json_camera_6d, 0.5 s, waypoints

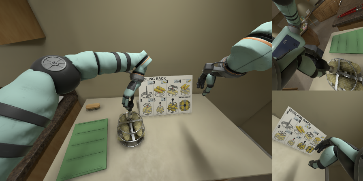R 269 -4 368, -1 80 60, 26 -58 77, 36, tips 13 15 105, 20 63 105, 5 64 105. L -31 63 435, 0 80 60, 43 -54 72, 30, tips 13 -17 105, 21 -60 105, 5 -61 105. Base. Camera 1443, 0 -80 -60
{"right": {"position": [0.269, -0.004, 0.368], "rotation": [-0.966, -0.160, 0.202, 0.257, -0.579, 0.774], "gripper": 0.036, "thumb": [0.013, 0.015, 0.105], "index": [0.020, 0.063, 0.105], "middle": [0.005, 0.064, 0.105]}, "left": {"position": [-0.031, 0.063, 0.435], "rotation": [-0.901, -0.264, 0.344, 0.434, -0.543, 0.719], "gripper": 0.030, "thumb": [0.013, -0.017, 0.105], "index": [0.021, -0.060, 0.105], "middle": [0.005, -0.061, 0.105]}, "base": [0.000, 0.000, 0.000]}

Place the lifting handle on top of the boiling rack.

{"right": {"position": [0.269, -0.004, 0.368], "rotation": [-0.966, -0.159, 0.202, 0.257, -0.579, 0.773], "gripper": 0.036, "thumb": [0.013, 0.015, 0.105], "index": [0.020, 0.063, 0.105], "middle": [0.005, 0.063, 0.105]}, "left": {"position": [-0.033, 0.075, 0.443], "rotation": [-0.904, -0.240, 0.354, 0.427, -0.545, 0.721], "gripper": 0.016, "thumb": [0.015, -0.038, 0.099], "index": [0.019, -0.050, 0.103], "middle": [0.005, -0.051, 0.102]}, "base": [0.000, 0.000, -0.001]}
